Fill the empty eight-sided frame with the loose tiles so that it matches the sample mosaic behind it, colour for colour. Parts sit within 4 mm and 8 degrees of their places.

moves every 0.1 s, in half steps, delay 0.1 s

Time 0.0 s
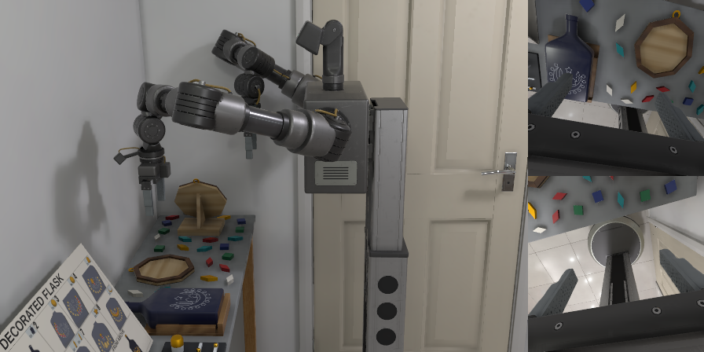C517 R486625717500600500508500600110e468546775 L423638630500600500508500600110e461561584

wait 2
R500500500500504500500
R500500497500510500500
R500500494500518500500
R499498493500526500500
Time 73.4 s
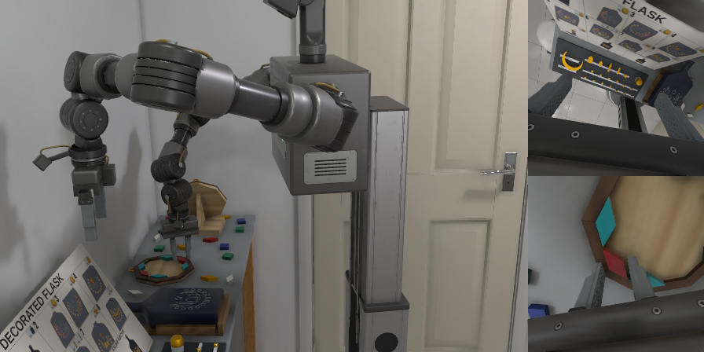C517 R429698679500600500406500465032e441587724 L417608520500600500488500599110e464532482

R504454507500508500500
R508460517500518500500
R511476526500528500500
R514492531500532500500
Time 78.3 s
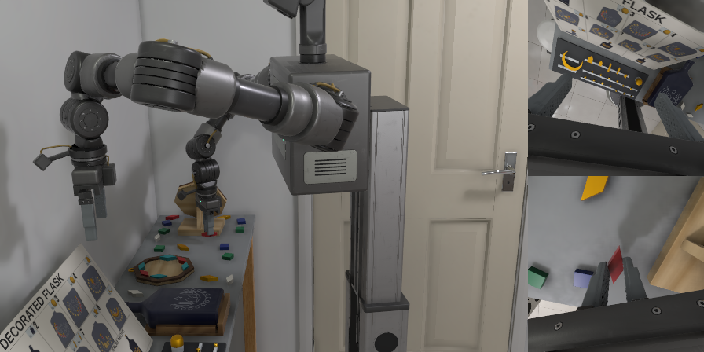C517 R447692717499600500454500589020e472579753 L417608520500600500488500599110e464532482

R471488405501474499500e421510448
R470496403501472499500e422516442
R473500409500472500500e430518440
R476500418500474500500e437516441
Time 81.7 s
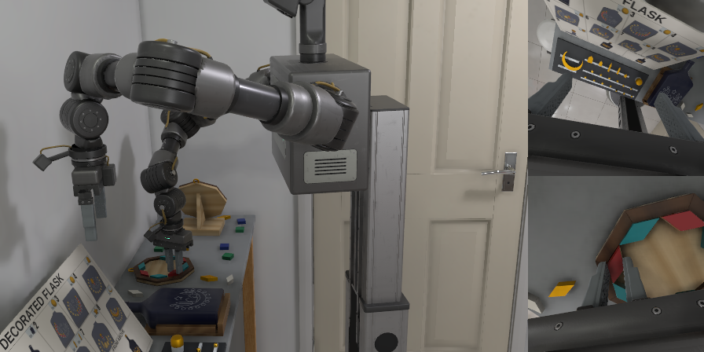C517 R428699655500600500409500542020e433594704 L417608520500600500488500599110e464531482

R503506500
hold
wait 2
R500502500500500500515
R500502500500500500512
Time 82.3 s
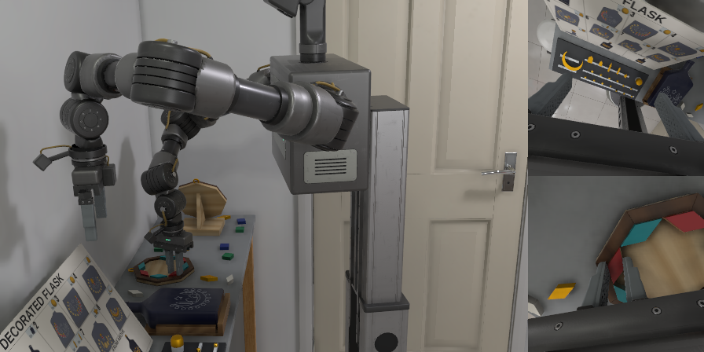C517 R428700655499600500409499542020e433594704 L417608520500600500488500599110e464531482

hold
hold
hold
hold
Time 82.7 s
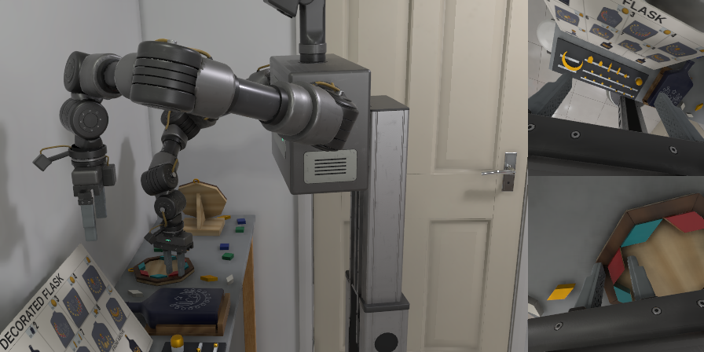C517 R428700655499600500409499542032e433594704 L417608520500600500488500599110e464531482

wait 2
R501492501
R501480501
R501464504500502500500
R501454510500506500500
R498462524500516500500
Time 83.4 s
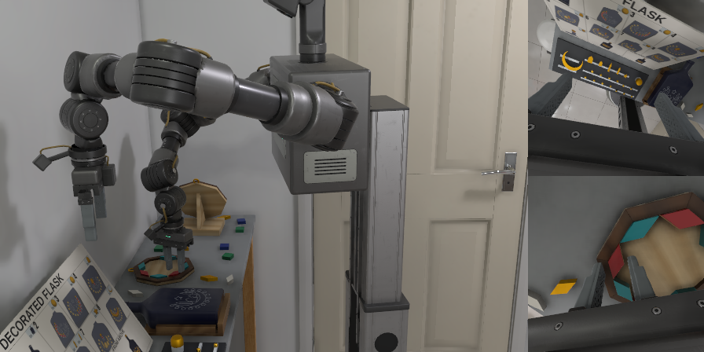C517 R429695655499600500410499543032e433590707 L417609520500600500488500599110e464531482

R498476538501528499500e509478535
R499490548500534497500e515486541
R499498551500536500500e521492544
R499502554500536500500e525496546
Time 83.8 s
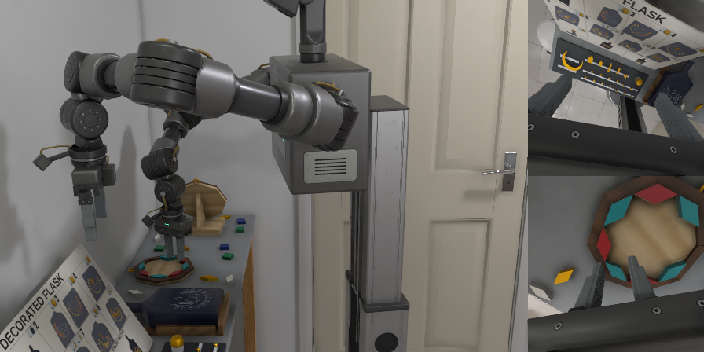C517 R428690664500600500421500561032e436587715 L417609520500600500488500599110e464532482

R498498552500536500500e525494543
R497500551500536500500e525494543
R497500548500536500500
R498500549500536500500
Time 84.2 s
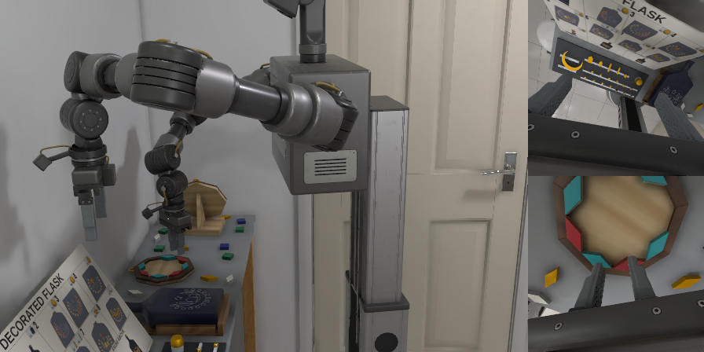C517 R428690674500600500439500579032e441586724 L417609520500600500488500599110e464532482

R498500552500536500500
R498500552500536500500
R498500552500536500500
R497498551500536500500
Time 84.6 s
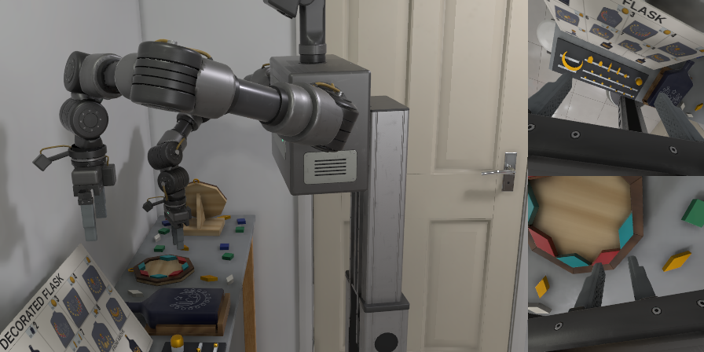C517 R427690685500600500463500593032e447585732 L417608520500600500488500599110e464532482

R495498552500536500500
R497500551500536500500
R498500549500536500500
R499498545500534500500e522488523
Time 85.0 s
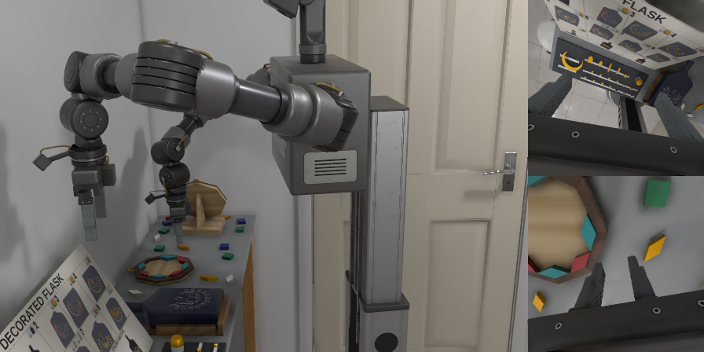C517 R427690696500600500488500599032e453584738 L417608520500600500488500599110e464532482

R501498541500530500500
R500500537501526501500
R498504535501524501500
R498518530500520500500
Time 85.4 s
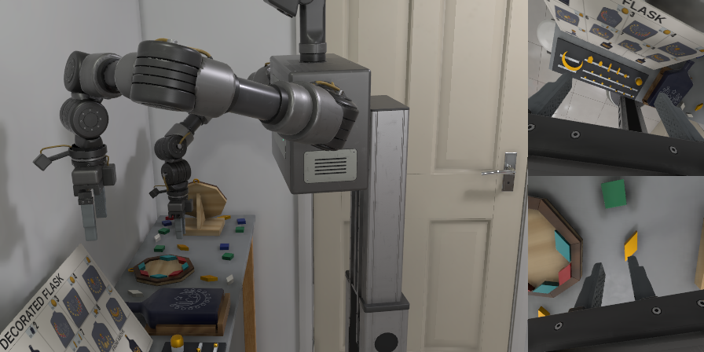C517 R426690705500600501510499600032e457583742 L417609520500600500488500599110e464531482

R498532524500516500500
R498538516500510500500
R498538507
R500532500
